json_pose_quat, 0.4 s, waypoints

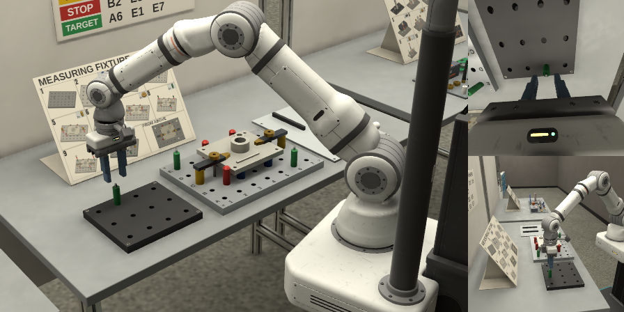R 668 153 106, -1 0 -100, 26 97 0, 33. Camera -390 1185 949, 49 -72 -48, -83 -56 0
{"arm": {"position": [0.668, 0.153, 0.106], "rotation": [0.005, -0.129, -0.992, 0.000], "gripper": 0.033}}

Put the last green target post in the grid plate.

{"arm": {"position": [0.669, 0.154, 0.056], "rotation": [0.003, -0.129, -0.992, -0.002]}}
